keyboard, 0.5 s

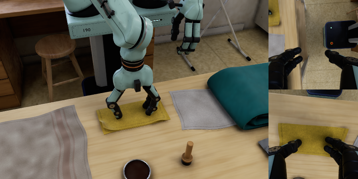R -6 606 574, 0 100 0, 96 0 29, 71, tips 0 -48 177, 15 46 178, -15 46 178. L 166 528 844, -18 98 -5, -27 0 96, 71, tips 0 48 177, 15 -46 178, -15 -46 178. Camera 630, 0 67 74, 100 0 0

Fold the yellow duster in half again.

R> a1 f3 thumb 0 0 -1 middle 0 1 -1
